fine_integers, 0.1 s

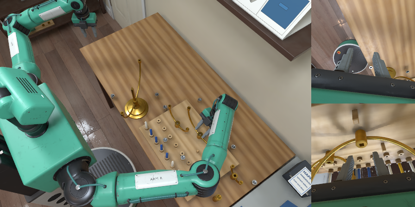R 622 -265 88, -54 3 -84, -5 -100 0, 42. L 445 450 284, 0 0 -100, 80 -60 0, 44. Base. Camera 226 -487 1146, 26 40 -88, 81 -59 -3
62188,-26509,8810,-29981,799,8773,4240,44543,45033,28388,28086,14035,-59,4391,0,0,0

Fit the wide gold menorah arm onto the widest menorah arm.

62097,-26512,6428,-29999,795,8739,4240,44524,45039,28391,28081,14032,-51,4391,3,-16,3
